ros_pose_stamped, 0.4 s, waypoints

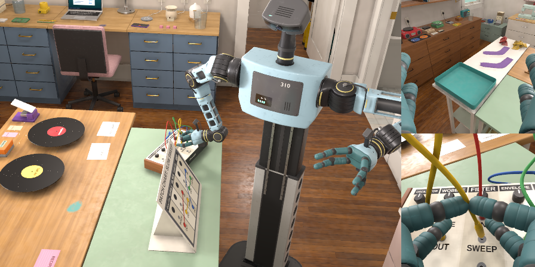R -45 -509 120, 15 -92 -37, -98 -10 -15, 0, tips 19 -7 109, 19 8 109, -19 27 131, -19 -26 131. L 544 329 631, 88 -45 -15, -45 -89 0, 112, tips 19 66 131, 19 -66 131, -19 -66 131, -19 66 131. Base. Camera 1577 447 1374, -75 -39 -54, -47 88 2
right_pose: {position: {x: -0.0453, y: -0.5092, z: 0.1202}, orientation: {x: 0.586, y: -0.584, z: 0.456, w: 0.329}}
right_gripper: {position: 0.0000}
right_thumb: {thumb_x: 0.0186, thumb_y: -0.0070, thumb_z: 0.1093}
right_index: {index_x: 0.0186, index_y: 0.0082, index_z: 0.1092}
right_middle: {middle_x: -0.0186, middle_y: 0.0266, middle_z: 0.1308}
right_ring: {ring_x: -0.0186, ring_y: -0.0262, ring_z: 0.1306}
left_pose: {position: {x: 0.5436, y: 0.3294, z: 0.6309}, orientation: {x: 0.738, y: -0.176, z: 0.633, w: 0.154}}
left_gripper: {position: 0.1117}
left_thumb: {thumb_x: 0.0186, thumb_y: 0.0661, thumb_z: 0.1311}
left_index: {index_x: 0.0186, index_y: -0.0661, index_z: 0.1310}
left_middle: {middle_x: -0.0186, middle_y: -0.0661, middle_z: 0.1310}
left_ring: {ring_x: -0.0186, ring_y: 0.0661, ring_z: 0.1310}
base: {forward: 0.0000, left: 0.0000, turn_left: 0.000}

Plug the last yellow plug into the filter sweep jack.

right_pose: {position: {x: -0.0451, y: -0.5089, z: 0.1176}, orientation: {x: 0.589, y: -0.585, z: 0.451, w: 0.329}}
right_thumb: {thumb_x: 0.0186, thumb_y: -0.0013, thumb_z: 0.1046}
right_index: {index_x: 0.0186, index_y: -0.0005, index_z: 0.1034}
right_middle: {middle_x: -0.0186, middle_y: 0.0261, middle_z: 0.1304}
right_ring: {ring_x: -0.0186, ring_y: -0.0265, ring_z: 0.1307}
left_pose: {position: {x: 0.5435, y: 0.3290, z: 0.6308}, orientation: {x: 0.738, y: -0.176, z: 0.633, w: 0.154}}
